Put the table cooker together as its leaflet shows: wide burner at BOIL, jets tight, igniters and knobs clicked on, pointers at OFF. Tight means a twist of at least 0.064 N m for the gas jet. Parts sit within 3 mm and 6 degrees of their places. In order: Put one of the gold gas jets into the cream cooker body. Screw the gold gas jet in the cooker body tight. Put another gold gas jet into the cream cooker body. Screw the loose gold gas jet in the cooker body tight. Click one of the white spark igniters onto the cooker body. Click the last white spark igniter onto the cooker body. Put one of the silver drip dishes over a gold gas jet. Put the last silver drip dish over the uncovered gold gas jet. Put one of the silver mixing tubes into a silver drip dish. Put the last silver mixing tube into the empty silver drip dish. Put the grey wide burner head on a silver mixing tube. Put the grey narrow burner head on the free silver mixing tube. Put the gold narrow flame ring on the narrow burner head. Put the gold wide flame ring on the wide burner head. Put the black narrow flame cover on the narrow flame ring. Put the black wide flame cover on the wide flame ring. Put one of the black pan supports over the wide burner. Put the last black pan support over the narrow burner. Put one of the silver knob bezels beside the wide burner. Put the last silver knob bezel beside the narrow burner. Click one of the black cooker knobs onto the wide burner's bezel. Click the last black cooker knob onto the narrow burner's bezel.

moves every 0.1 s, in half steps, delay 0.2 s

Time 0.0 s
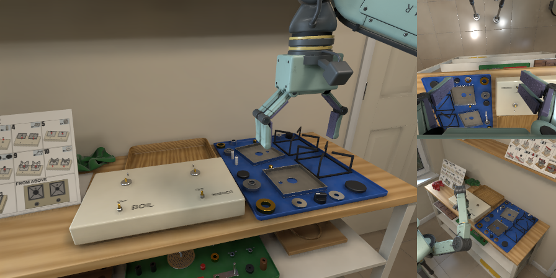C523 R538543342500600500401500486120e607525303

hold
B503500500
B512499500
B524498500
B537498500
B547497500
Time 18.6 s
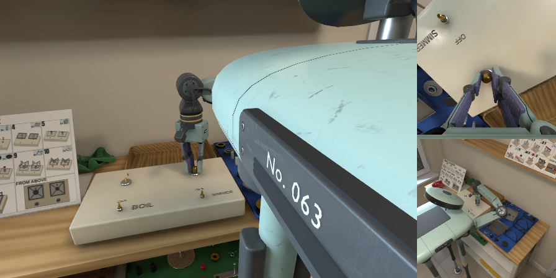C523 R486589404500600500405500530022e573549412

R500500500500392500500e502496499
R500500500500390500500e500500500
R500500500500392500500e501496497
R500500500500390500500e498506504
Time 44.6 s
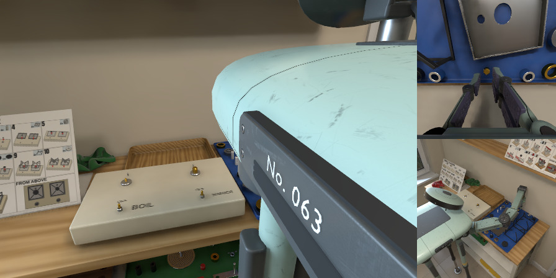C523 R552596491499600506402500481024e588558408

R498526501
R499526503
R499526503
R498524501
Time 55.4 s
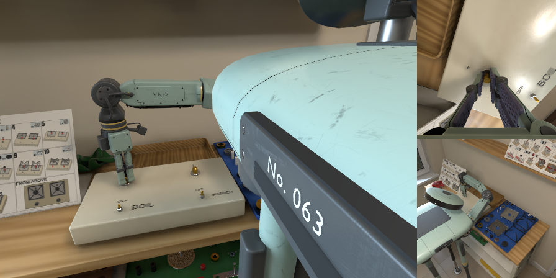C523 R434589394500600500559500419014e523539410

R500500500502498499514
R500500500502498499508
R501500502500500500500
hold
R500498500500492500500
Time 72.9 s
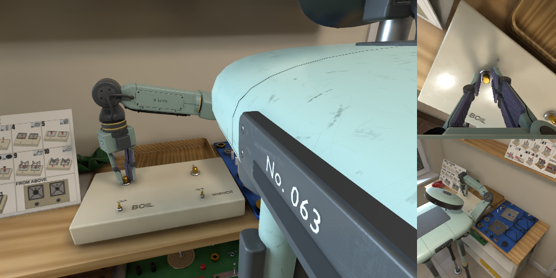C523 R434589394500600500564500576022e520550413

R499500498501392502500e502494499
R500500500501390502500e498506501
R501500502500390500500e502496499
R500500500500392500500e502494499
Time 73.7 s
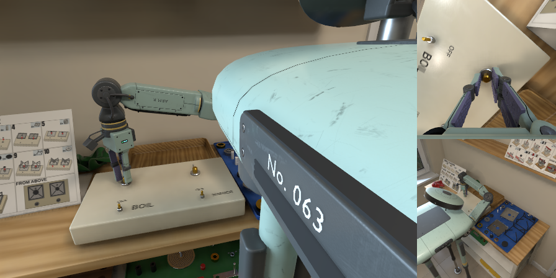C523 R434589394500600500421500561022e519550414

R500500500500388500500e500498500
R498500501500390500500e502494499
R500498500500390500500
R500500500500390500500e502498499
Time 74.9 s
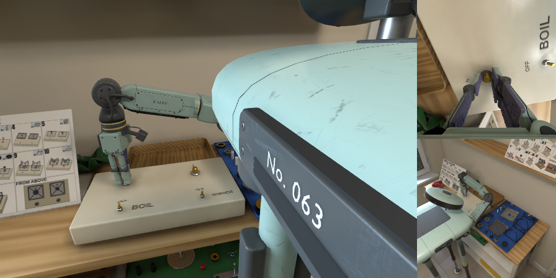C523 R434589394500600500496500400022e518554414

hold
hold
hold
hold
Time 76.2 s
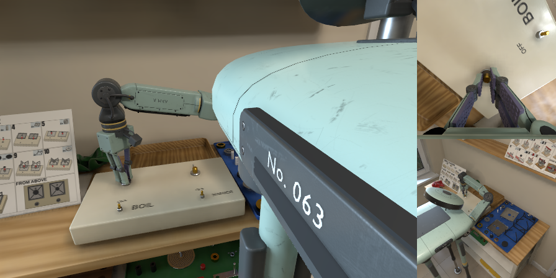C523 R434589394500600500442500419014e519551414

R498500501500608500500
R498500501500606500500
R498500501500606500500
R498500501501606502500
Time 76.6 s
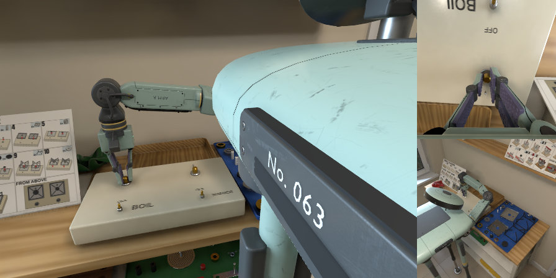C523 R434589394500600500401500484014e521545412

R498500501501608502500e502494496
R498500501500608500500e501496497
R499500503500606500500e500500500
R499500503502608499500e500500500
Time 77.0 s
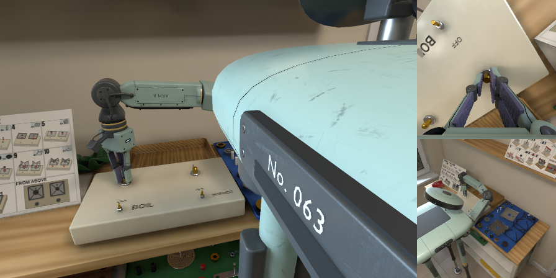C523 R434589394500600500418500557014e522541411

R499500503502608499500e500498500
R499500503502606499500e501504502
R501500502503608501500e504498499
R501500502503606501500e501506502
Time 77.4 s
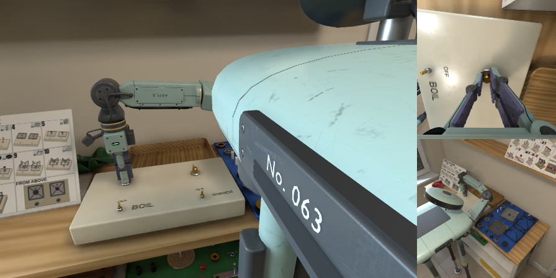C523 R434589394501600499482501598014e522541411

R499500503500606500500
R499500503500608500500e502494499
R501500502502606499500e498502501
R501500502502606499500
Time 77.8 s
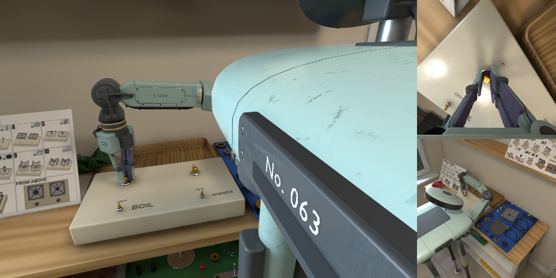C523 R434589394500600499556501583014e522541411

R501502502500608500500e499506503
R501500502500608500500e501506502
R501500502499608498500e499498498
R501500502501608497500e497500499
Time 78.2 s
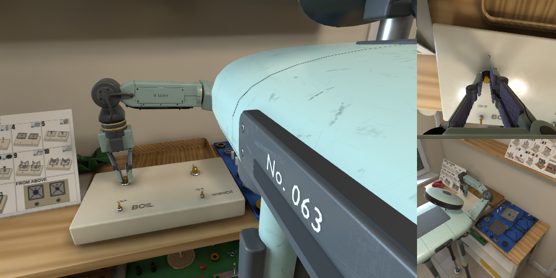C523 R434589394499600500598501520014e522541411

R501500502502608499500e499494498
R500502500500602500500
R500502500500566500500
hold
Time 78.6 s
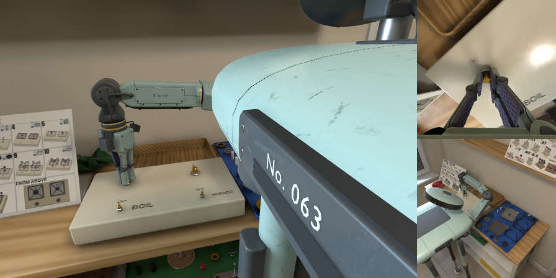C523 R434589394500600500584500446014e522541411

R500500500500504500500
hold
hold
R501500502499512498500
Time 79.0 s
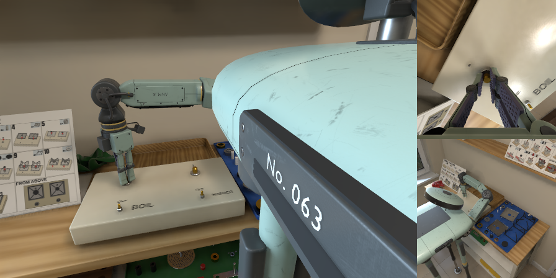C523 R434589394500600500572500431014e523538410

R501500502500524500500
R500500500500528500500
R500500500500526500500
R500500500500518500500
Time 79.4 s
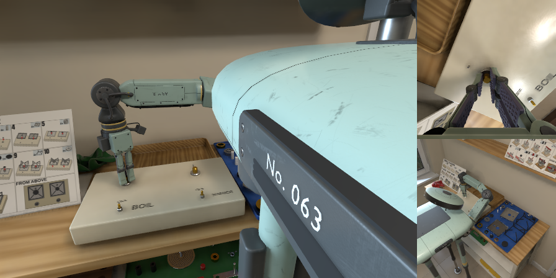C523 R434589394500600500564500423014e523538409

hold
hold
R501500502500500500514
R501500502500500500510
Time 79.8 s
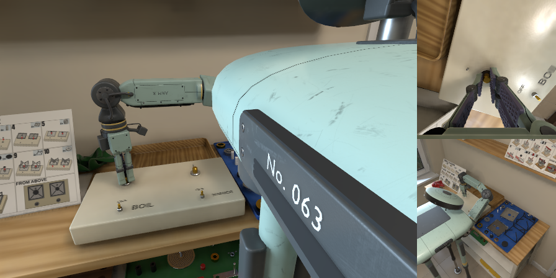C523 R434589394500600500556500417014e523536409

hold
hold
R499498498
R499488498
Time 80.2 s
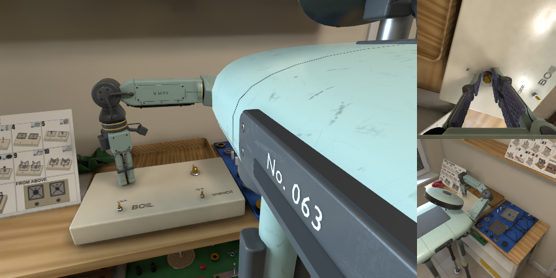C523 R434589394500600500555500417024e523536409

R500472500
R507452503500498500500
R514440507500496500500
R543454524500488500500
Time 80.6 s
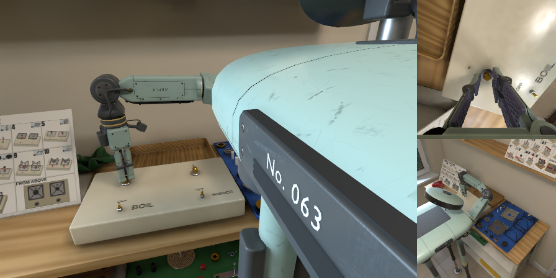C523 R434585394500600500556500417024e523535408

R573480540500482500500e569506516
R590496550499480498500
R594502552499478498500
R591502549500478500500
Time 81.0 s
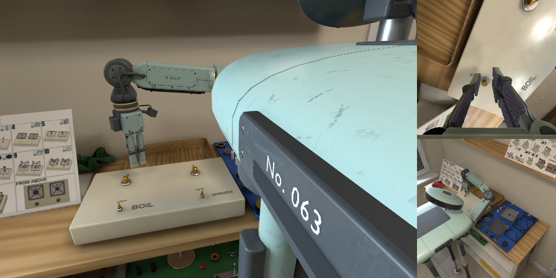C523 R445577400499600500563501423024e531533409

R593502551500478500500
R594500552501478497500
R591500549501480497500e579526502
R594500550499478498500
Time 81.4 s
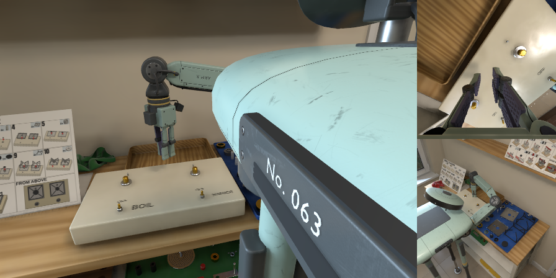C523 R465577411499600500575501434024e551536411

R595500551499478498500
R593500551501480497500
R593500551502480499500
R593498551500478500500e573504472
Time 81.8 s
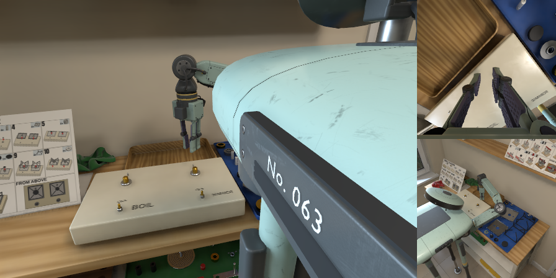C523 R485577421500600500584500446024e568542411

R593502551499478498500e568500468
R593508551501480497500e563508469
R590518547500484500500e560502464
R586526545500486500500e557504466
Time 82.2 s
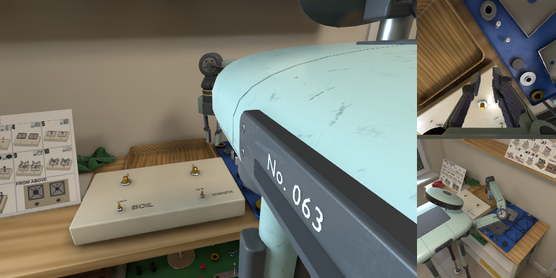C523 R504577432500600500592500460024e584544406

R583536543502488499500
R555554531502492499500
R526564516500496500500e522522490
R508554504e511498488
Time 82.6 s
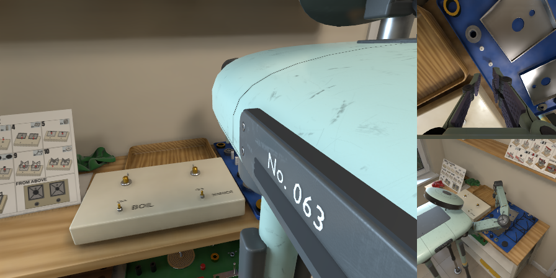C523 R522584441500600500595501469024e596547399

R502536499e506492491
R500518500502500499500
R500506500
hold
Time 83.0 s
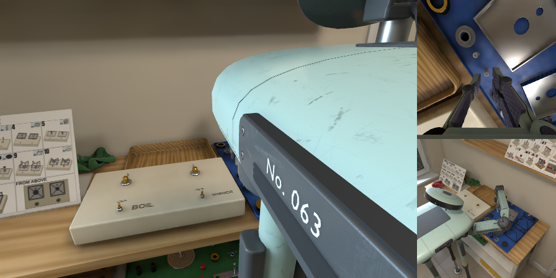C523 R524594442500600500596500470024e600549397

hold
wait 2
R499510498
R498522497500500500495
R497530499
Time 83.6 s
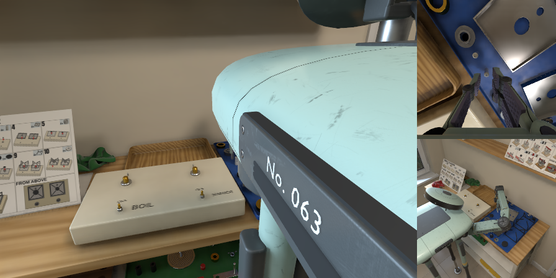C523 R524594442500600500596500471024e600549397

R498532501
R500530500
R499526498
R499514498
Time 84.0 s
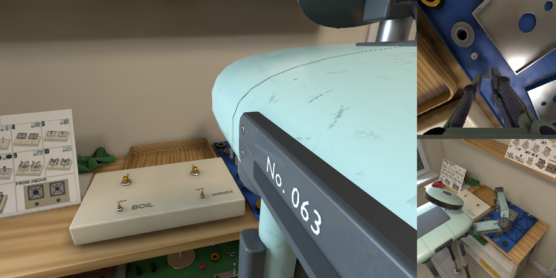C523 R523600442500600500596500471019e601552397

hold
hold
R500500500500500500488
hold
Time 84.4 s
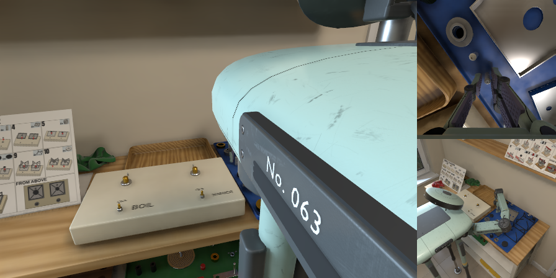C523 R523603442500600500596500471019e601553397

hold
hold
hold
hold
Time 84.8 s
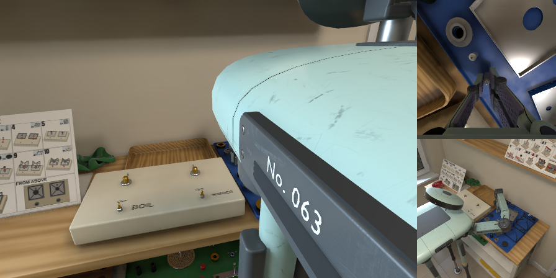C523 R523603442500600500596500470010e601553397

R500500500500500500496
hold
hold
hold
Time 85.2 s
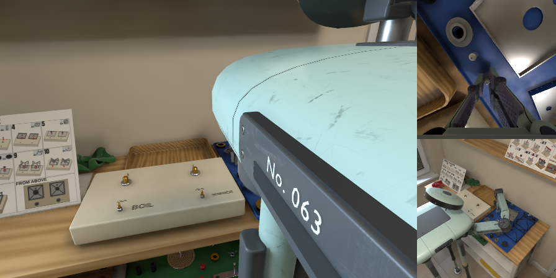C523 R523603442500600500596500470009e601553397

R500500500500500500504
hold
hold
hold
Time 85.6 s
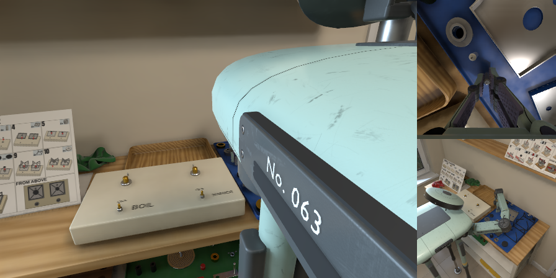C523 R523603442500600500596500470009e601553397

hold
R500488500
R500472500
R500448500
R498432501
R492414498
R481410494
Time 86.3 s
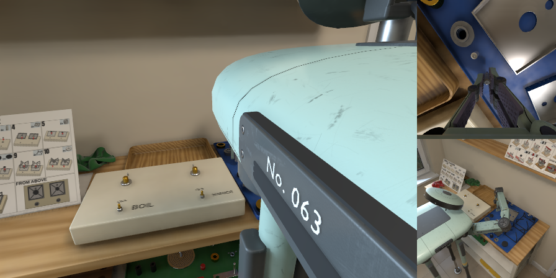C523 R523598442500600500596500470009e600551397

R454424485
R425446476
R408468468
R403482464e435480529
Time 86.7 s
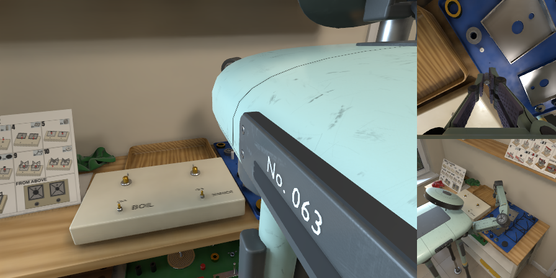C523 R519580441500600500596500470009e595541397

R406492462
R404498459
R406500458e431502530
R403500457e424516537
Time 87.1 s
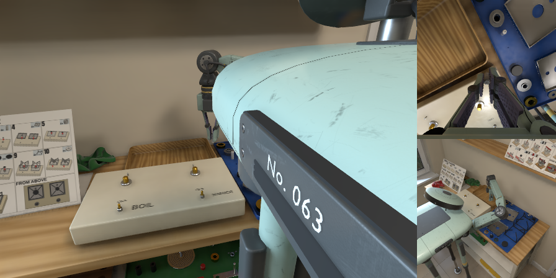C523 R499575433501600500596499471009e581536403

R403502460e419510531
R405502460
R404500459
R404500459
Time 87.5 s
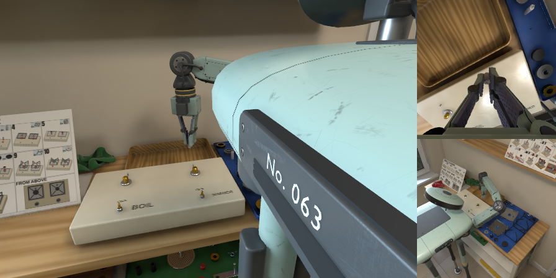C523 R478575424501600500596500471009e564536409

R404502459e410510510
R404502459e404526512
R404500459e405518502
R408502461
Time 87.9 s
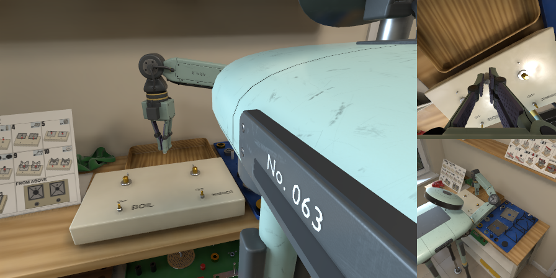C523 R458575416501600500596499470009e546535411

R418512464
R435526472
R454528483
R472522490
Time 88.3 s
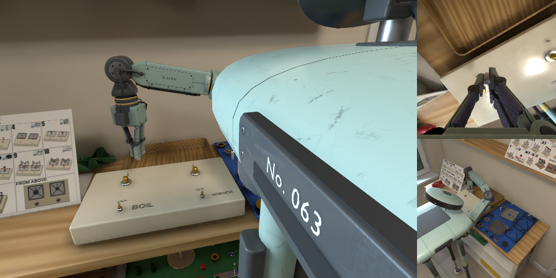C523 R439577407501600500596499470009e526537410

R486512497
R496504498
R500500500
hold
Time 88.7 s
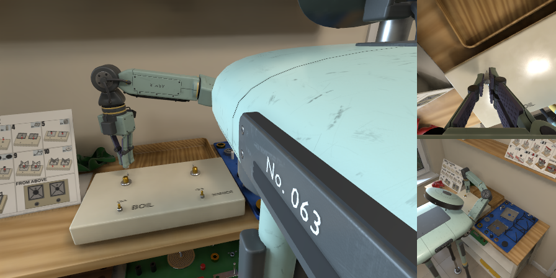C523 R432581405500600500596500470009e520539409

R500500500
R502504499
R502510496
R501514497
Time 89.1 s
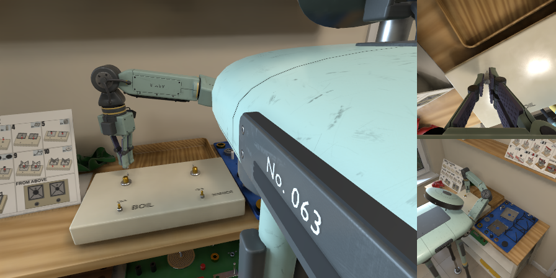C523 R432581405500600500596500470009e520539409

R499516498
R500514500
R500512500
R500510500
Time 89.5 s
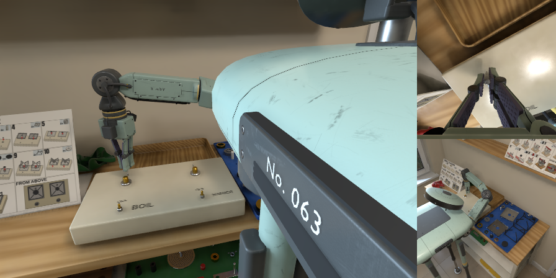C523 R432584404500600500596500471009e520540410

R500510500
R501508502
hold
R500502500
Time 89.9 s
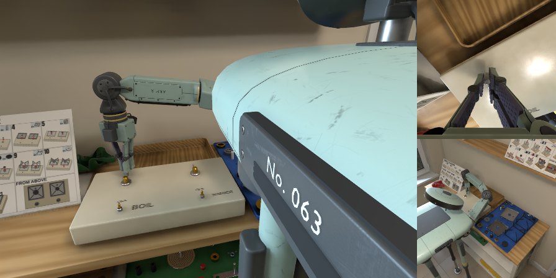C523 R432586404500600500596500471009e521541410

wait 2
R500504500
R500506500
R501508502
R501506502
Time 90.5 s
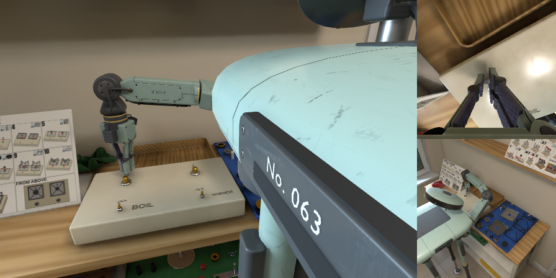C523 R432587404500600500596500471009e521542410

R500506500
R500508500
R500508500
R500510500
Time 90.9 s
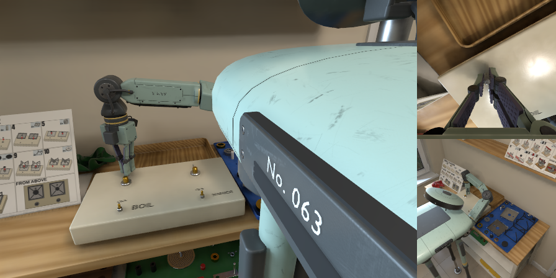C523 R432588404500600500596500470009e521542411

hold
hold
R500506500
R500504500
R500500500
R500498500
hold
hold
hold
R500500500500500500515
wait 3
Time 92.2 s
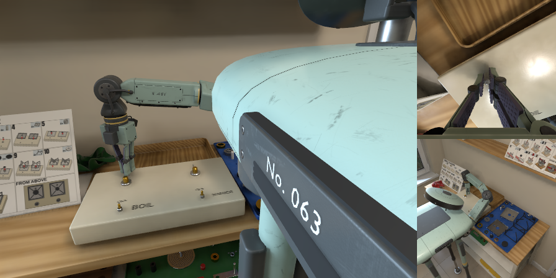C523 R432588404500600500596500470011e521542411

hold
hold
R500498500
R500486500
R500470500
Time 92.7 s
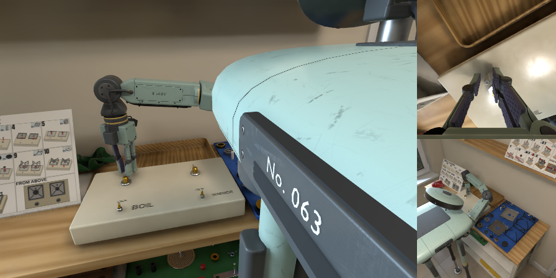C523 R432588404500600500596500470024e521542411

R500448500
R507434503
R535440520
R565464538
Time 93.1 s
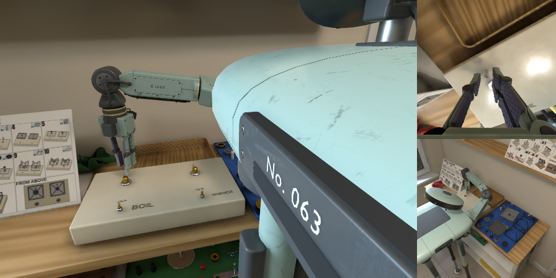C523 R432580405500600500596500470024e520539409

R586486552
R592498553e586510519
R594502557
R590504555
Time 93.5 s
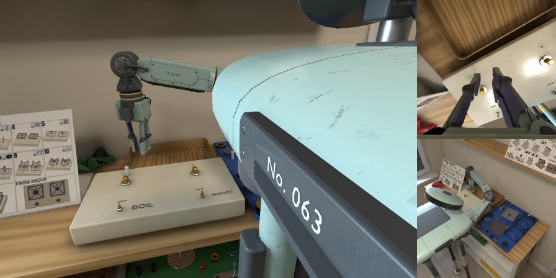C523 R446573413500600500596501470024e531536410

R592504556
R593504555
R595504554
R594504552
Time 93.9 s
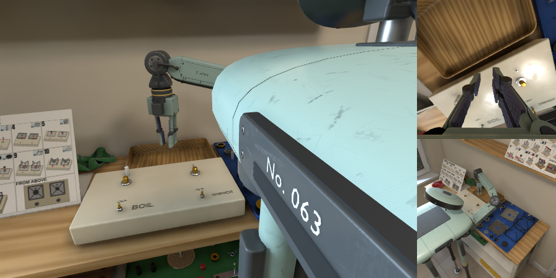C523 R465574424499600500596501471024e549538412

R595504554e570520493
R590504555
R590504555
R593504555
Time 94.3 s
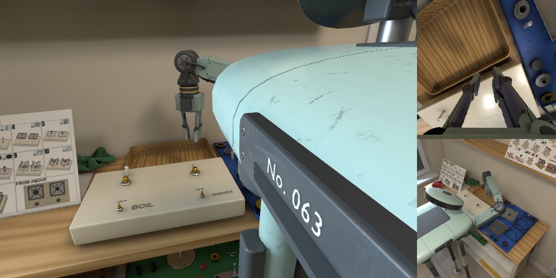C523 R485575436499600500596501471024e566541411

R591512552
R590522547
R592532543e560504474
R586540538e557504471
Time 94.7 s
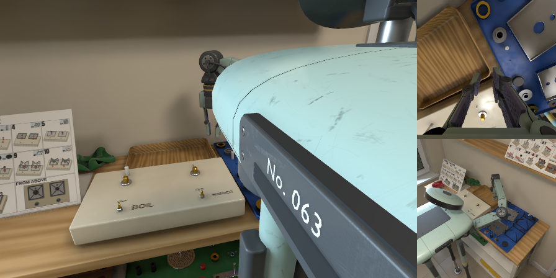C523 R505577447499600500596501471024e579545408

R561556526e544518482
R531566513
R512556507
R504540502
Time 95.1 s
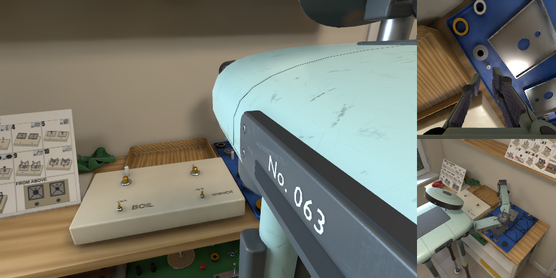C523 R520587454500600500596500471024e591548403

R500520500
R499508498
hold
hold
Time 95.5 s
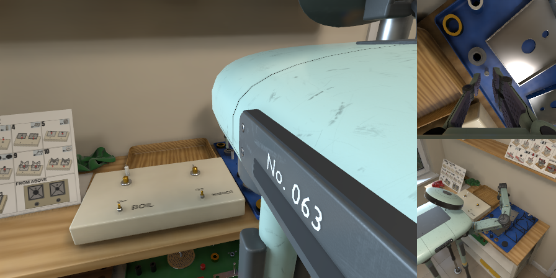C523 R521594454500600500596500471024e593552403

R500510500
R499522503500500500495
R499530503
R500532500
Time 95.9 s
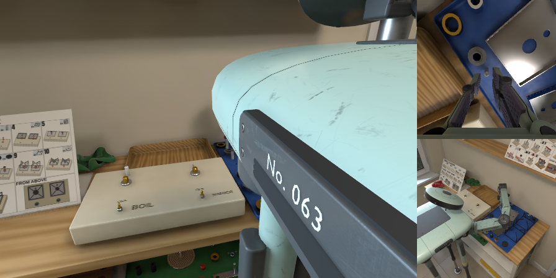C523 R521595454500600500596500470024e593553403

R500530500
R500528500
R500516500
hold
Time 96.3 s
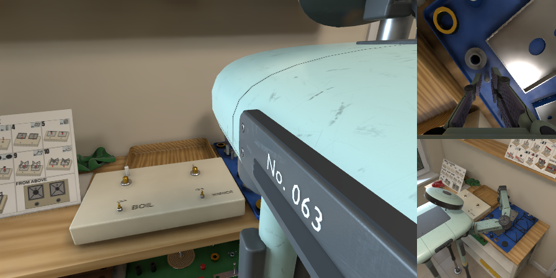C523 R521602454500600500596500471019e594556404

hold
R500500500500500500488
hold
hold
hold
